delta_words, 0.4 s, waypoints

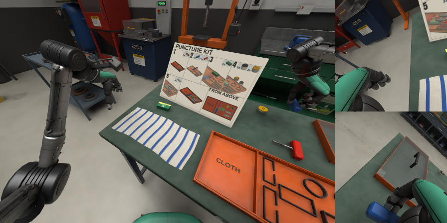R 544 302 367, 0 100 0, 89 0 -46, 18, tips 15 31 124, 24 64 126, 6 64 125, -10 42 56, -22 41 51. L -218 280 375, 0 100 0, 0 0 -100, 96, tips 15 12 123, 21 -106 124, 4 -106 125, -13 -107 122, -28 -104 102. Base. Head 0 34. Camera 1262, 0 69 72, 100 0 0

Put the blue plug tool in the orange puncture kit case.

R up 16 near 1 tipaway 0 close 15t503529489i498484494m499487494r500500500l500500500 L right 0 B500500500 E500499
